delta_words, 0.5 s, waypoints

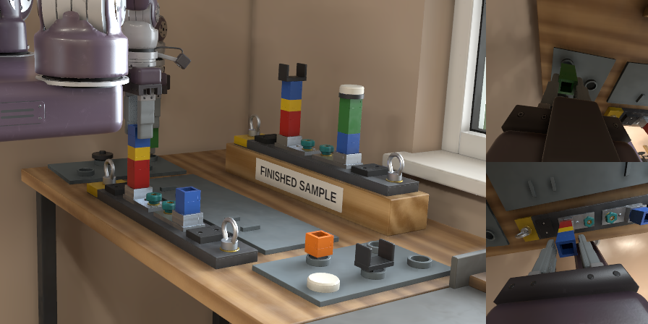R -190 288 1530, 0 100 0, 56 0 -83, 44. L -213 343 1932, 0 100 0, 48 0 -88, 32. Base. Camera 448, 1 22 98, 100 -4 0

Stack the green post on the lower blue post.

R right 0 close 1 L up 21 tipaway 0 close 32 B500500500
